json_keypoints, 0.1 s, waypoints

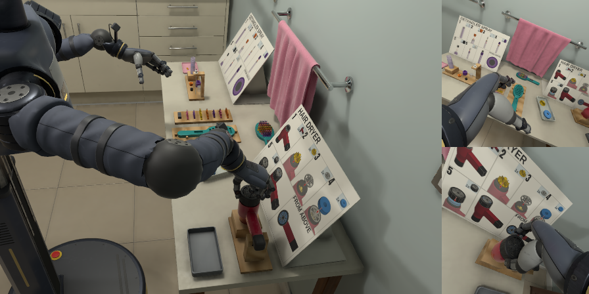R 568 -236 154, 0 -1 -100, 98 -21 0, 52, tips 15 12 124, 24 79 125, 7 79 125, -10 42 56, -22 41 51. L 399 302 252, 34 -74 -58, -91 -42 0, 96, tips 15 12 123, 21 -106 124, 4 -106 125, -13 -107 122, -28 -104 102. Base. Camera 229 -886 909, 27 73 -63, 95 -30 6
{"right": {"points": [568.8, -234.7, 273.9, 533.2, -228.1, 154.0, 603.4, -243.0, 153.8], "thumb": [15.0, 12.3, 124.4], "index": [24.2, 79.1, 125.4], "middle": [6.6, 79.0, 125.2], "ring": [-9.6, 41.7, 56.2], "little": [-21.7, 41.0, 51.4]}, "left": {"points": [358.4, 390.8, 321.5, 346.6, 277.4, 252.4, 451.9, 325.9, 252.2], "thumb": [15.1, 12.0, 123.1], "index": [21.1, -105.7, 124.2], "middle": [4.0, -106.2, 125.3], "ring": [-12.5, -106.9, 121.5], "little": [-28.1, -104.4, 102.2]}, "base": [0.0, 0.0, 0.000]}

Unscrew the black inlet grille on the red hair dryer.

{"right": {"points": [568.1, -235.6, 273.9, 541.8, -246.9, 153.9, 594.6, -223.6, 154.0], "thumb": [17.7, 49.2, 115.5], "index": [21.9, 59.7, 122.0], "middle": [6.1, 60.4, 120.1], "ring": [-10.6, 43.7, 55.4], "little": [-21.6, 41.5, 50.9]}, "left": {"points": [358.7, 390.7, 321.8, 346.7, 277.5, 252.6, 452.1, 326.0, 252.2]}, "base": [-0.1, 0.0, 0.000]}
